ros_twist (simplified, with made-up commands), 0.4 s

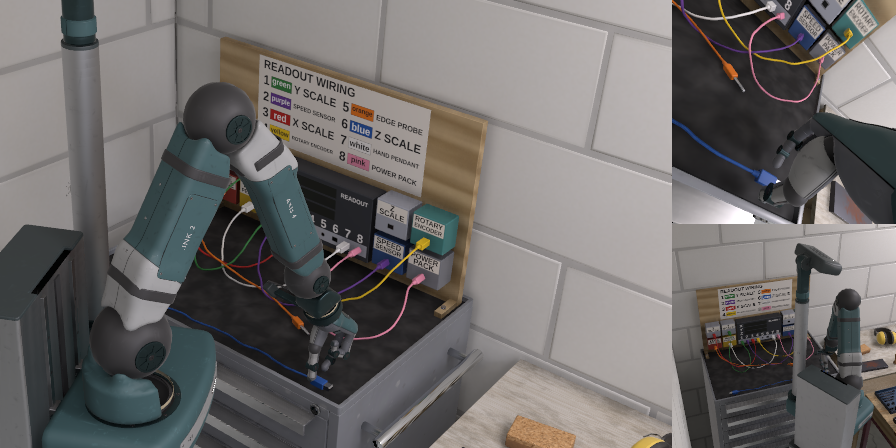R 313 301 26, -9 -17 -98, 61 77 -19, 19, tips 15 7 124, 21 43 118, 5 40 64. Base. Camera 471 -1155 1118, -10 87 -48, 99 15 6

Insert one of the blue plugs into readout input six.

twist: {linear: {x: 0.003, y: -0.002, z: -0.023}, angular: {x: 0.00, y: 0.00, z: 0.00}}
gripper: {position: 0.019}
thumb: {thumb_x: 0.000, thumb_y: 0.000, thumb_z: 0.000}
index: {index_x: 0.000, index_y: 0.000, index_z: 0.000}
middle: {middle_x: 0.000, middle_y: 0.000, middle_z: 0.000}
cmd_vel: {linear: {x: 0.000, y: 0.000}, angular: {z: 0.000}}
